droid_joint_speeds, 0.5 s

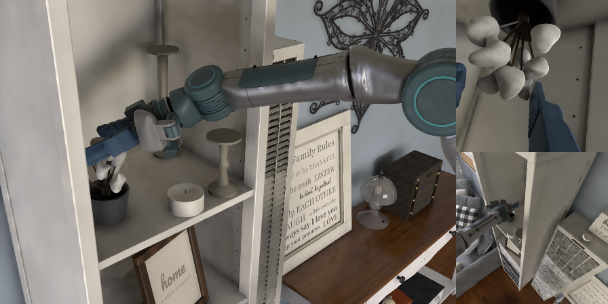R joints 23 29 77 63 31 -71, 806 -203 1558, 87 13 -47, -12 99 6, 86. Torso joints 480. Camera 536 571 1960, 2 -90 -44, -100 -4 3

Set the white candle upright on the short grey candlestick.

[0.03, -0.23, 0.26, -0.04, -0.02, 0.03, 0.00, 0.000]
